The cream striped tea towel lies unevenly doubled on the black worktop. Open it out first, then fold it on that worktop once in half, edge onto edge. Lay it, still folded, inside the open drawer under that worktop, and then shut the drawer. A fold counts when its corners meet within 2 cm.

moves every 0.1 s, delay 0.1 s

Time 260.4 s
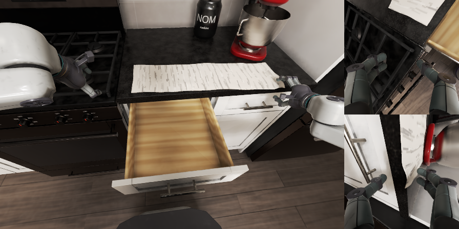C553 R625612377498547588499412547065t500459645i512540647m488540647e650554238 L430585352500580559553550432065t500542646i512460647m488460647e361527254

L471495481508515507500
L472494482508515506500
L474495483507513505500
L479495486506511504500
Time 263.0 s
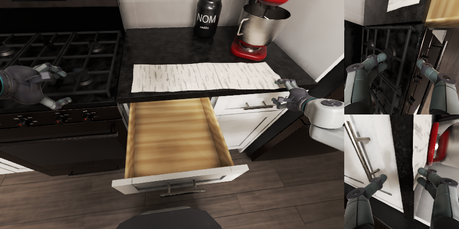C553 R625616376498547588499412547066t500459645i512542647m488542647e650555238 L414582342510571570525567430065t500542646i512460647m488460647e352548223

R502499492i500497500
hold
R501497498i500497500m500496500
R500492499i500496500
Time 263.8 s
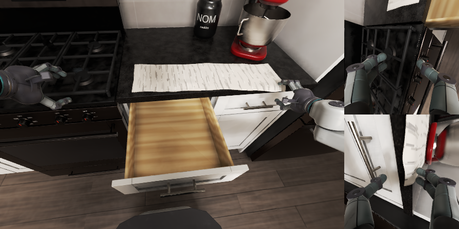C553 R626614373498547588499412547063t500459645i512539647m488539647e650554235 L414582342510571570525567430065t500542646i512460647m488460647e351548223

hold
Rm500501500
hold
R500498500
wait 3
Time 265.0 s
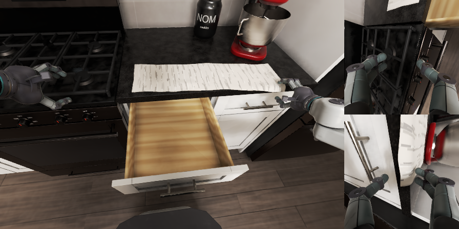C553 R626613375498547588499412547056t500463645i512536647m488536647e650553236 L414582342510571570525567430065t500542646i512460647m488460647e351548223

R499495503t500505500i500495500m500495500
R499494503t500505500i500495500m500495500
R499495503t500505500i500495500m500495500
R500495501t500505500i500495500m500494500
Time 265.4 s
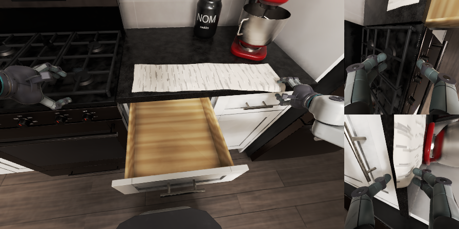C553 R626611376498547588499412547044t500469646i512531647m488530647e650553237 L414582342510571570525567430065t500542646i512460647m488460647e351548223

R500495499t500505500i500495500m500494500
R500496497t500505500i500495500m500494500
R500496497t500505500i500495500m500494500
R500495498t500505500i500495500m500494500
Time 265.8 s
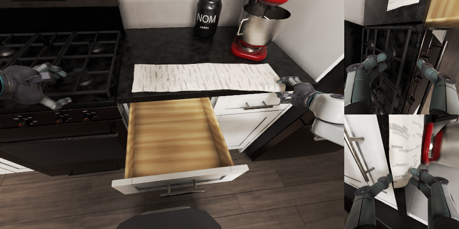C553 R626610377498547588499412547032t500475646i512525647m488523647e650553237 L414582342510571570525567430065t500542646i512460647m488460647e351548223

R500495498t500505500i500495500m500494500
R500495497t500505500i500495500m500494500
R500496497t500505500i500494500m500494500
R499496497t500505500i500494500m500494500
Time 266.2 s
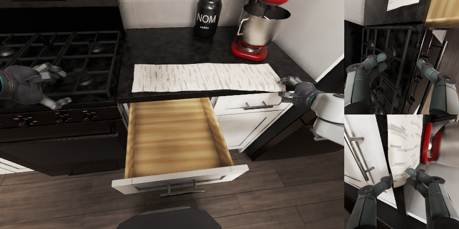C553 R626609376498547588499412547020t500481645i512519647m488517647e650552236 L414582342510571570525567430065t500542646i512460647m488460647e351548223

Rt500505500i500494500m500494500
R500497498t500505500i500494500m500494500
R500497498t500505500i500494500m500494500
R500496497t500505500i500494500m500494500
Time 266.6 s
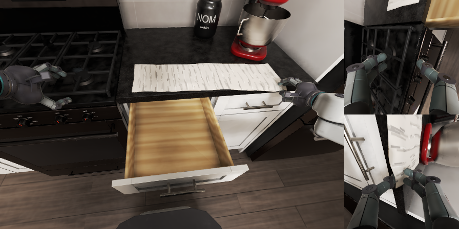C553 R626608376498547588499412547007t500487645i512512647m488510647e650552236 L414582342510571570525567430065t500542646i512460647m488460647e351548223

Rt500505500i500494500m500494500
R500497498t500505500i500494499m500493499
R500498498t500506500i500494500
Rt500503499i500496499m500496498
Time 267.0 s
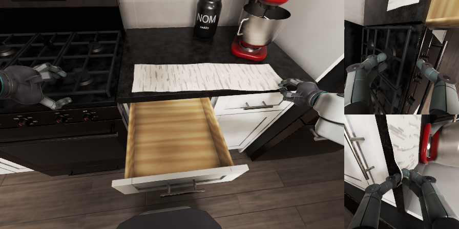C553 R626607375498547588499412547000t500491646i512506647m488506648e650551235 L414582342510571570525567430065t500542646i512460647m488460647e351548223

Rt500514493i500489495m500486494
Rt500526485i500480489m500477488
Rt500533478i500474485m500471483
hold
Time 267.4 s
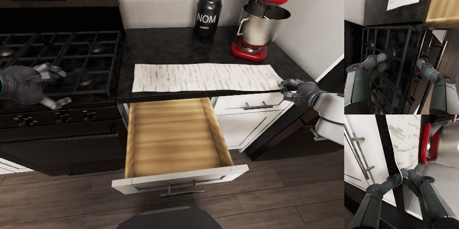C553 R626607375498547588499412547000t500492646i512504647m488505648e650551235 L414582342510571570525567430065t500542646i512460647m488460647e352548223

hold
hold
Ri500477486
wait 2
R490482510499497494500
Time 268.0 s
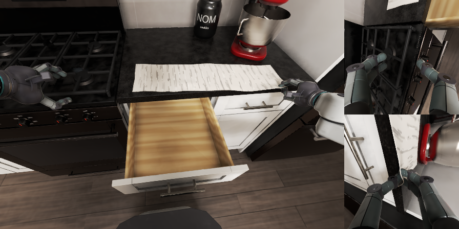C553 R626607375498547588498412547000t500495645i512502646m488503647e650551235 L414582342510571570525567430065t500542646i512460647m488460647e352548223

R480463521499494488500
R474455526499493486500m500476485
R475455524499494485500t500529481
R476454523499494485500
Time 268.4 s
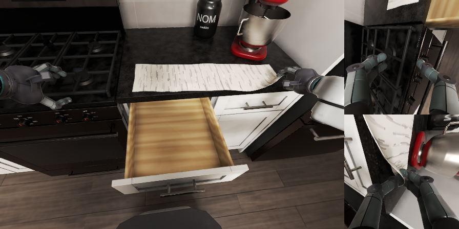C553 R620595382498548588483413547000t500496645i512502646m488501647e650549241 L414582342510571570525566430065t500542646i512460647m488460647e351548223

R475452523499493485500 L500498498
R474454522499493484500t500528481
R472456519499493484500
R471462513499492484500
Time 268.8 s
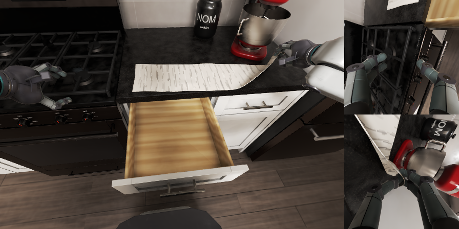C553 R608574394501550587456422545000t500496645i512502646m488501647e648551258 L414582342510571570525567430065t500542646i512460647m488460647e351548223

R471467507500491484500
R470471502500490484500e492498524
R468472499500489484500e492495522
R468474498500490484500
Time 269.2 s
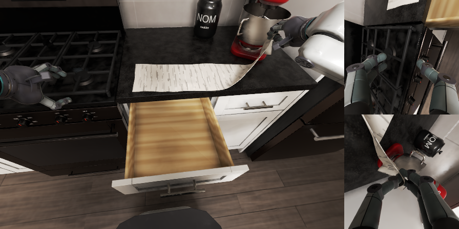C553 R596562397501550586436434539000t500496645i512502646m488501647e645551265 L414582342510571570525567430065t500542646i512460647m488460647e352548223

R466475497499490484500
R467475498499490484500m500475485
R467473498500489484500
R467474498500489484500
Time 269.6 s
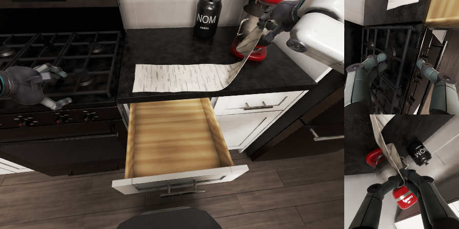C553 R582552397499551586417452528000t500496645i512502646m488501647e641550275 L414582342510571570525566430065t500542646i512460647m488460647e352548223

R467475497499489484500
R466477497499489484500e484488524
R465482496500490484500e483487523
R461488495500490484500
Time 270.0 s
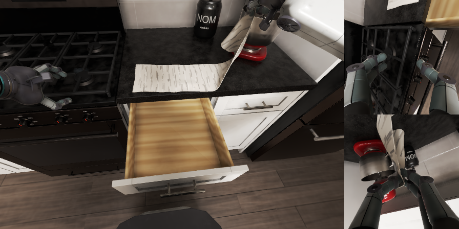C553 R568542396497552585404474513000t500496644i512502646m488501647e635546285 L414582342510571570525567430065t500542646i512460647m488460647e352548223

R457495493501490484500
R453503492502490483500
R452509490502490484500
R451514489502490484500e477496522
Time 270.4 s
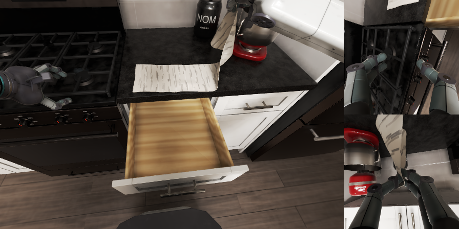C553 R550540394498552585400499498000t500497644i512502646m488501647e627543295 L414582342510571570525566430065t500542646i512460647m488460647e352548223

R452517490502490484500e473495523
R454520490502490484500e472497522
R457522489502490484500
R460526488502490484500
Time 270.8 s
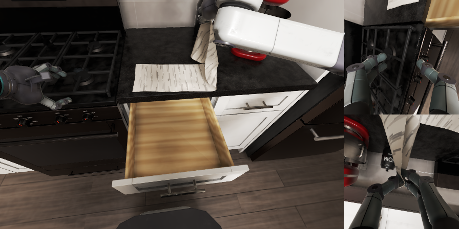C553 R529547389497550586404523484000t500497644i512502646m488500646e617541304 L414582342510571570525567430065t500542646i512460647m488460647e352548222

R463529489502491484500
R463531489502491483500
R464531489502490483500e472502515
R465531489502490483500e471501514
